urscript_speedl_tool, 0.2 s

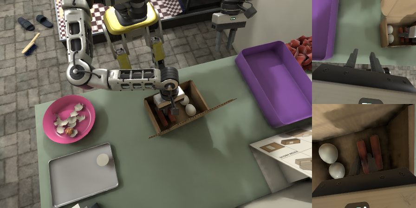R 86 674 222, 10 97 -22, -90 0 -43, 21. L 292 518 441, 9 85 -52, -99 0 -17, 36. Base. Camera 1498, 4 94 35, 100 -4 0

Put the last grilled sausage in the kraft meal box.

speedl(in_tool([0.000, 0.001, 0.006, 0.00, 0.00, 0.00]), a=5) # right
rq_move(211) # right
speedl(in_tool([0.000, 0.000, 0.000, 0.00, 0.00, 0.00]), a=5) # left
rq_move(172) # left
set_base([0.000, 0.000, 0.00])
